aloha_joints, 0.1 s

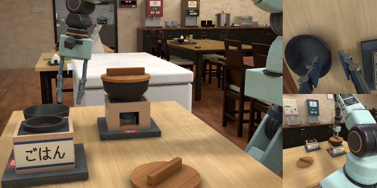R joints 22 49 -19 77 24 49 51, 572 -340 95, 16 -3 -99, -97 17 -16, 45. Torso joints 310. Base. Camera 773 691 332, -38 -90 -22, -92 39 -1
[0.393, 0.859, -0.324, 1.338, 0.415, 0.858, 0.896, 0.32, 0.310, 0.000, 0.000, 0.000]

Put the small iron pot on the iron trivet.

[0.393, 0.863, -0.323, 1.336, 0.416, 0.856, 0.896, 0.32, 0.310, 0.000, 0.000, 0.000]
